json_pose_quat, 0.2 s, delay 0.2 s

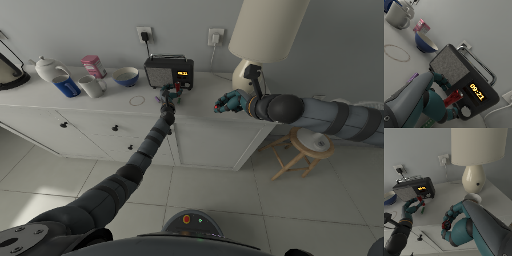R 482 -63 143, 18 70 -69, 95 -32 -6, 18, tips 14 30 124, 23 62 125, 6 63 125, -10 43 56, -22 42 51. L 697 139 56, 88 -46 -12, -47 -88 2, 51, tips 15 -14 124, 24 -80 125, 7 -80 125, -10 -40 65, -22 -40 59. Camera 130 5 467, 61 5 -79, 8 -100 0
{"right": {"position": [0.482, -0.063, 0.143], "rotation": [0.252, -0.754, -0.528, -0.299], "gripper": 0.018, "thumb": [0.014, 0.030, 0.124], "index": [0.023, 0.062, 0.125], "middle": [0.006, 0.063, 0.125], "ring": [-0.010, 0.043, 0.056], "little": [-0.022, 0.042, 0.051]}, "left": {"position": [0.697, 0.139, 0.056], "rotation": [0.165, 0.728, -0.175, 0.642], "gripper": 0.051, "thumb": [0.015, -0.014, 0.124], "index": [0.024, -0.080, 0.125], "middle": [0.007, -0.080, 0.125], "ring": [-0.010, -0.040, 0.065], "little": [-0.022, -0.040, 0.059]}}

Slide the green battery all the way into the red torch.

{"right": {"position": [0.482, -0.062, 0.143], "gripper": 0.003, "thumb": [0.015, 0.042, 0.121], "index": [0.023, 0.057, 0.123], "middle": [0.006, 0.056, 0.122], "ring": [-0.011, 0.042, 0.056]}, "left": {"position": [0.671, 0.152, 0.069], "rotation": [0.162, 0.728, -0.177, 0.642], "gripper": 0.056, "thumb": [0.015, -0.011, 0.124], "index": [0.024, -0.082, 0.125], "middle": [0.007, -0.081, 0.125]}}
